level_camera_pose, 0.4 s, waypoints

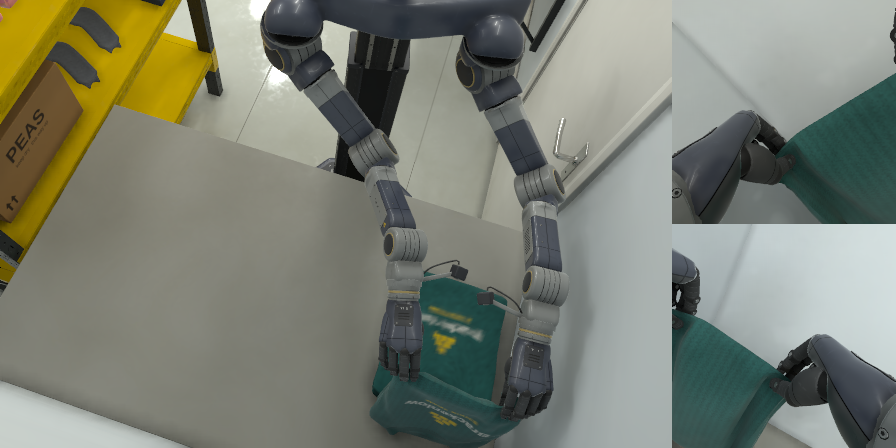R 209 1069 171, 10 80 -59, -17 -57 -80, 0, tips 22 42 124, 22 59 127, 4 55 126, -12 50 121, -28 51 109. L 386 1068 105, -10 82 -57, 24 57 78, 0, tips 19 -43 123, 17 -60 127, 4 -55 125, -12 -49 122, -28 -51 110. Base. Camera 1409, 6 91 40, 100 -6 0
R552767293510580441483443420000t500500500i500500500m500500500r500500500l500500500 L596767276490582443524557578000t500500500i500500500m500500500r500500500l500500500 B500500500

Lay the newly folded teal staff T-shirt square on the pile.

R555773301510580441483443420000t495515494i499486495m500495497 L600773285490582443524557578000t502469483i503525490m501510495r500499500
